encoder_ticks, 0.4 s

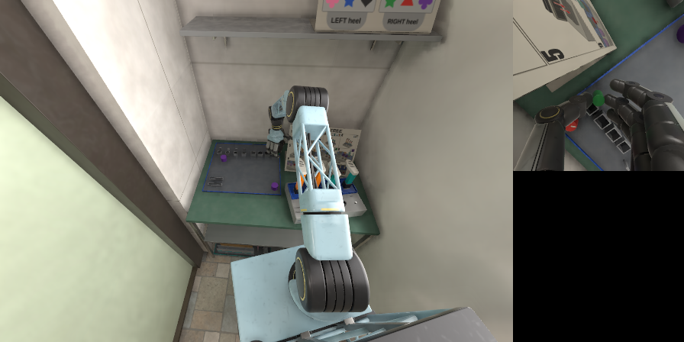R joints 12 65 6 66 -12 59 -126, 851 -147 81, -16 -6 -98, -56 83 4, 17, tips 0 -21 177, 30 28 178, 0 19 180, -30 27 178. Torso joints 605. Base. Camera 15 186 952, 62 -14 -77, -22 -98 0
2188,2782,2122,2803,1907,2715,616,17,0,-21,177,30,28,178,0,19,180,-30,27,178,605,0,0,2048

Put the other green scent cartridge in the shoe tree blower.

2192,2686,2121,2814,1927,2802,607,2,0,-15,175,30,28,178,0,8,177,-30,28,178,605,0,0,2048
